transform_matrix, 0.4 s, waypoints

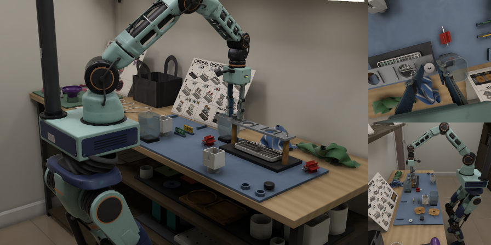R 576 -67 156, 0 0 -100, 0 100 0, 38. Base. Camera -706 -1271 669, 62 73 -30, 76 -64 1
matrix: -1.000 -0.004 0.000 0.576 -0.004 1.000 0.000 -0.067 0.000 0.000 -1.000 0.156; gripper: 0.038
base: 0.000 0.000 0.000

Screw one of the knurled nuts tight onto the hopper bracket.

matrix: -1.000 -0.004 0.000 0.576 -0.004 1.000 0.000 -0.066 0.000 0.000 -1.000 0.156; gripper: 0.016
